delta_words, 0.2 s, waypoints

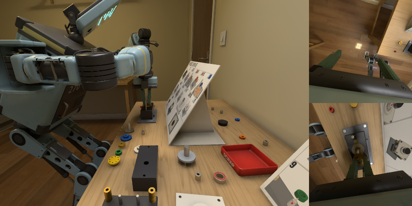R -48 213 688, 0 100 0, 100 0 -5, 16. L -63 49 1125, 0 100 0, -5 0 -100, 110. Base. Camera 297, -1 30 95, 100 5 0

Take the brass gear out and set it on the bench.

R up 5 tipaway 0 close 6 L right 0 B500500500
